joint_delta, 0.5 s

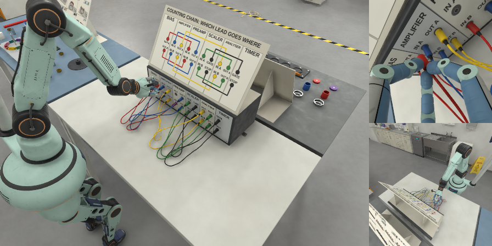R joints 22 15 137 136 39 17, 489 -95 155, 81 12 -58, -56 -13 -82, 8, tips 0 -20 147, 8 -2 141, -8 -2 141. Torso joints 280. Base. Camera -142 -852 925, 52 46 -72, 66 -75 0

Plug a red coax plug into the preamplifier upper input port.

R559556431488448567501t500500500i484499491m516498490 B500500500
